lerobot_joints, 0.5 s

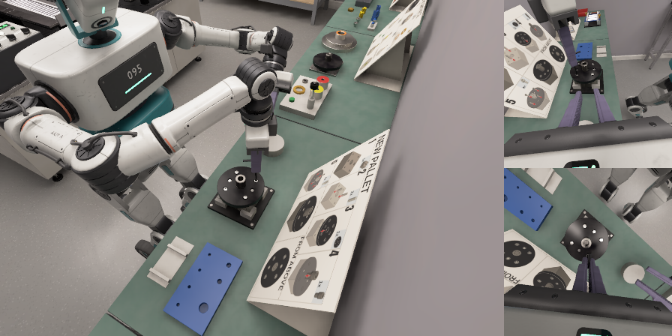R joints 99 9 -82 69 -85 102 -149, 512 -22 146, 0 0 -100, -50 86 0, 4. L joints 51 53 -36 111 -75 73 -35, 452 110 147, 12 -78 -62, -99 -16 0, 30. Torso joints 315. Base. Camera 710 -409 695, -29 54 -79, 89 46 -1
{"right_j1.pos": 99.3, "right_j2.pos": 8.9, "right_j3.pos": -82.3, "right_j4.pos": 69.3, "right_j5.pos": -84.6, "right_j6.pos": 101.9, "right_j7.pos": -148.7, "right_grip.pos": 3, "left_j1.pos": 50.7, "left_j2.pos": 53.4, "left_j3.pos": -35.9, "left_j4.pos": 111.2, "left_j5.pos": -74.9, "left_j6.pos": 73.5, "left_j7.pos": -34.6, "left_grip.pos": 23, "t1.pos": 315.0, "forward.pos": 0.0, "left.pos": 0.0, "turn_left.pos": 0.0}

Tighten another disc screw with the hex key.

{"right_j1.pos": 100.7, "right_j2.pos": 9.1, "right_j3.pos": -84.9, "right_j4.pos": 69.4, "right_j5.pos": -82.6, "right_j6.pos": 100.3, "right_j7.pos": -125.4, "right_grip.pos": 0, "left_j1.pos": 51.0, "left_j2.pos": 53.3, "left_j3.pos": -35.9, "left_j4.pos": 111.1, "left_j5.pos": -74.8, "left_j6.pos": 73.7, "left_j7.pos": -34.5, "left_grip.pos": 23, "t1.pos": 313.1, "forward.pos": 0.0, "left.pos": 0.0, "turn_left.pos": 0.0}
